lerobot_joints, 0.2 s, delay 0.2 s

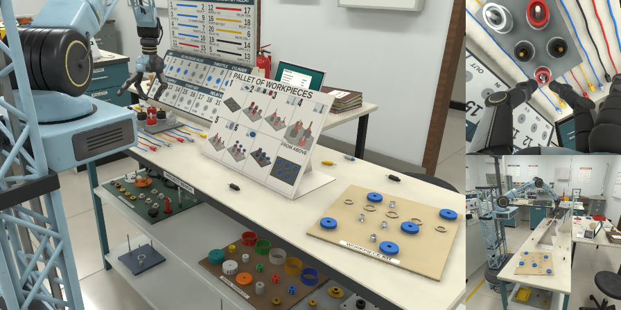R joints -32 59 14 70 -10 52 -90, 698 539 98, -4 5 -100, -70 71 6, 21, tips 0 -23 176, 30 125 157, 0 21 178, -30 124 157. Torso joints 582. Base. Camera -310 -841 566, 68 62 -41, 67 -74 -1
{"j1.pos": -31.5, "j2.pos": 59.0, "j3.pos": 13.5, "j4.pos": 70.3, "j5.pos": -10.1, "j6.pos": 51.8, "j7.pos": -90.0, "grip.pos": 14, "thumb_x.pos": 0.0, "thumb_y.pos": -22.9, "thumb_z.pos": 176.2, "index_x.pos": 30.3, "index_y.pos": 124.7, "index_z.pos": 156.8, "middle_x.pos": 0.0, "middle_y.pos": 21.1, "middle_z.pos": 178.3, "ring_x.pos": -30.3, "ring_y.pos": 124.0, "ring_z.pos": 157.2, "t1.pos": 582.2, "forward.pos": 0.0, "left.pos": 0.0, "turn_left.pos": 0.0}

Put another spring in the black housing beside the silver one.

{"j1.pos": -27.8, "j2.pos": 51.2, "j3.pos": 14.3, "j4.pos": 81.8, "j5.pos": -10.0, "j6.pos": 48.9, "j7.pos": -91.1, "grip.pos": 14, "thumb_x.pos": 0.0, "thumb_y.pos": -22.9, "thumb_z.pos": 176.2, "index_x.pos": 30.3, "index_y.pos": 124.5, "index_z.pos": 157.6, "middle_x.pos": 0.0, "middle_y.pos": 20.5, "middle_z.pos": 178.4, "ring_x.pos": -30.3, "ring_y.pos": 124.4, "ring_z.pos": 156.7, "t1.pos": 582.1, "forward.pos": 0.2, "left.pos": -0.1, "turn_left.pos": 0.0}
